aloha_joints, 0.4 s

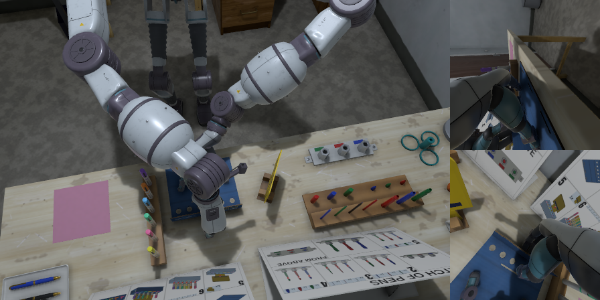R joints 109 -5 -83 44 64 -82 34, 875 162 39, -39 -22 -90, 89 17 -42, 42, tips 21 27 153, 30 89 154, 6 89 154. L joints -57 131 53 113 -13 -32 41, 778 142 14, 81 16 -56, -19 98 0, 85, tips 21 14 152, 22 -129 153, 8 -55 93. Torso joints 399. Base. Camera 1138 203 987, -44 1 -90, 1 100 1
[-0.989, 2.292, 0.927, 1.980, -0.232, -0.561, 0.716, 0.72, 0.021, 0.014, 0.152, 0.022, -0.129, 0.153, 0.008, -0.055, 0.093, 1.903, -0.085, -1.443, 0.764, 1.118, -1.434, 0.595, 0.35, 0.021, 0.027, 0.153, 0.030, 0.089, 0.154, 0.006, 0.089, 0.154, 0.399, 0.000, 0.000, 0.000]

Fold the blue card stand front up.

[-1.011, 2.295, 0.934, 1.962, -0.243, -0.548, 0.732, 0.59, 0.038, 0.006, 0.154, 0.027, -0.130, 0.153, 0.008, -0.055, 0.093, 1.885, -0.058, -1.443, 0.825, 1.118, -1.464, 0.622, 0.41, 0.021, 0.023, 0.153, 0.030, 0.092, 0.154, 0.006, 0.092, 0.154, 0.398, 0.000, 0.000, 0.000]
